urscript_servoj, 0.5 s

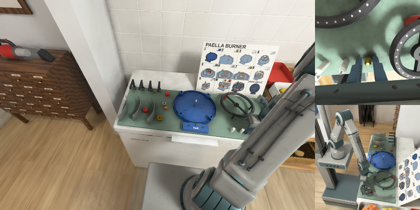R joints 33 26 -8 122 7 33 -47, 380 -271 30, 0 0 -100, 0 -100 0, 21. Torso joints 505. Base. Camera -2 160 660, 62 8 -78, 13 -99 0
servoj([0.5815, 0.4615, -0.1434, 2.1224, 0.1205, 0.5679, -0.8129])
rq_move(206)
set_torso([0.505])
set_base([0.000, 0.000, 0.0000])

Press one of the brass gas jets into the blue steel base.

servoj([0.5695, 0.4374, -0.1531, 2.1245, 0.1089, 0.5828, -0.8002])
rq_move(255)
